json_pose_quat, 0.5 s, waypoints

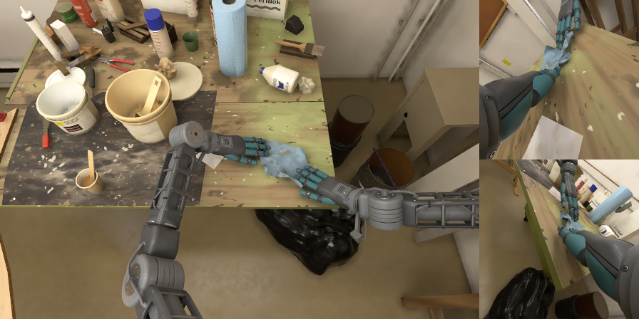R 475 17 773, 14 2 -99, 69 71 11, 32, tips 55 104 74, 27 145 95, 5 156 99, -18 144 98. L 610 275 775, 13 -8 -99, -16 98 -10, 31, tips 56 -104 74, 27 -144 96, 5 -154 101, -18 -145 97. Base. Camera 193 232 1587, 46 4 -89, 1 -100 -4
{"right": {"position": [0.475, 0.017, 0.773], "rotation": [0.060, 0.377, 0.923, 0.037], "gripper": 0.032, "thumb": [0.055, 0.104, 0.074], "index": [0.027, 0.145, 0.095], "middle": [0.005, 0.156, 0.099], "ring": [-0.018, 0.144, 0.098]}, "left": {"position": [0.610, 0.275, 0.775], "rotation": [0.062, -0.082, 0.994, -0.045], "gripper": 0.031, "thumb": [0.056, -0.104, 0.074], "index": [0.027, -0.144, 0.096], "middle": [0.005, -0.154, 0.101], "ring": [-0.018, -0.145, 0.097]}, "base": [0.000, 0.000, 0.000]}

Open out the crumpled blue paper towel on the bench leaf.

{"right": {"position": [0.440, -0.011, 0.767], "rotation": [0.054, 0.375, 0.925, 0.026], "gripper": 0.015, "thumb": [0.056, 0.104, 0.074], "index": [0.027, 0.138, 0.104], "middle": [0.005, 0.144, 0.111], "ring": [-0.018, 0.145, 0.098]}, "left": {"position": [0.601, 0.280, 0.754], "rotation": [0.047, -0.084, 0.995, 0.005], "gripper": 0.015, "index": [0.026, -0.133, 0.107], "middle": [0.006, -0.126, 0.123], "ring": [-0.018, -0.144, 0.098]}}
